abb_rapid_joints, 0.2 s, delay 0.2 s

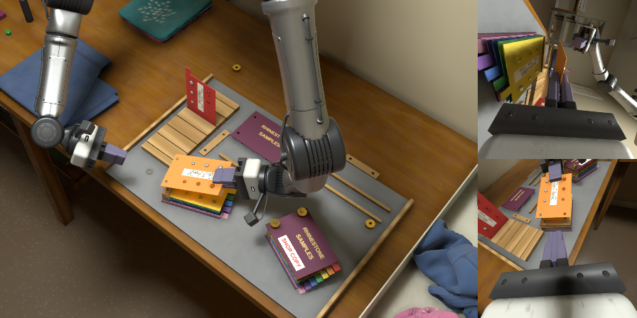R joints 26 5 -63 41 102 -79 55, 304 26 949, -63 68 -37, 74 68 0, 0. L joints 17 38 -123 70 -108 -71 59, 149 206 925, 62 -76 -21, 11 -18 98, 1. Torso joints 704. Base. Camera 651 893 2185, -37 -45 -81, -78 63 0
T_ROB_R: MoveAbsJ [25.6,4.8,-63.2,40.8,102.3,-78.9,54.8], vmax, fine, tool0;
T_ROB_R: g_MoveTo 0.0;
T_ROB_L: MoveAbsJ [17.3,38.1,-122.9,70.0,-108.1,-70.7,59.1], vmax, fine, tool0;
T_ROB_L: g_MoveTo 1.1;
Set_torso [704.2];
Set_base [0.0,0.0,0.0];

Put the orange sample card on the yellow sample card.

T_ROB_L: MoveAbsJ [16.7,36.2,-122.5,66.5,-106.7,-68.6,60.0], vmax, fine, tool0;
T_ROB_L: g_MoveTo 0.0;
Set_base [0.0,0.1,0.0];
